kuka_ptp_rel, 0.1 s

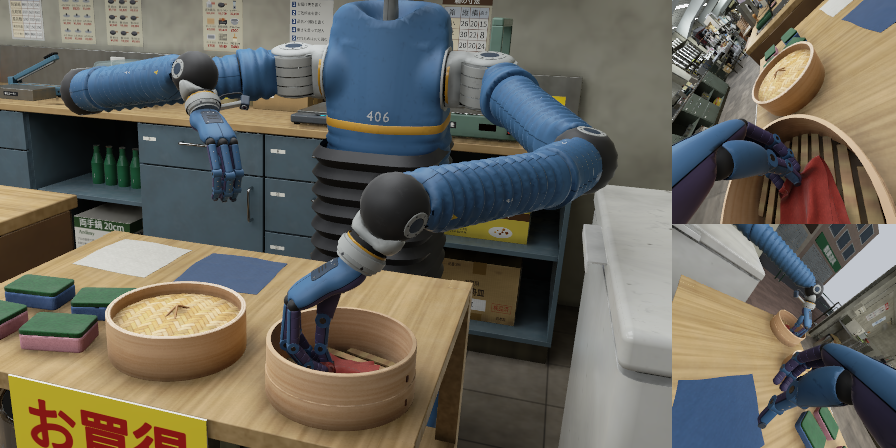R joints 85 57 -73 125 72 -61 25, 639 -152 912, 6 6 -100, 71 70 9, 39, tips 15 14 144, 23 69 142, 6 68 142, -10 69 138. L joints 86 28 -78 62 99 -65 -41, 951 154 787, -2 8 -100, -36 93 8, 0, tips 14 -36 143, 23 -48 142, 6 -49 142, -10 -43 138. Torso joints 257. Camera 1719 409 1229, -91 -29 -30, -31 95 3

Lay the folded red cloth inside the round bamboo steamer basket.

L: PTP_REL {A1 -0.16, A2 0.44, A3 0.01, A4 0.77, A5 -0.69, A6 1.02, A7 2.20}
